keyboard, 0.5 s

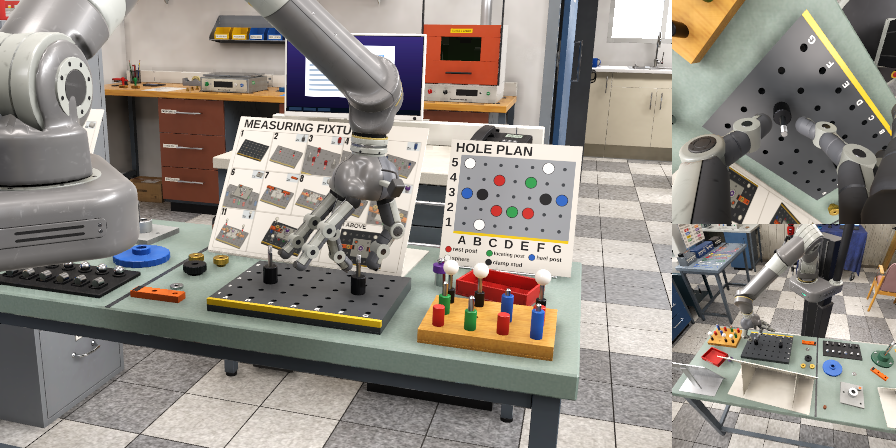R 43 376 1173, -6 100 -3, -91 -7 -42, 26, tips 0 -26 176, 30 118 162, 0 24 178, -30 121 161. Base. Camera 440, 0 26 97, 100 -1 0

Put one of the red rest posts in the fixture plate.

> d79 r23 s61 i1 q3 l2 x1 index 0 3 -2 ring 0 2 -2
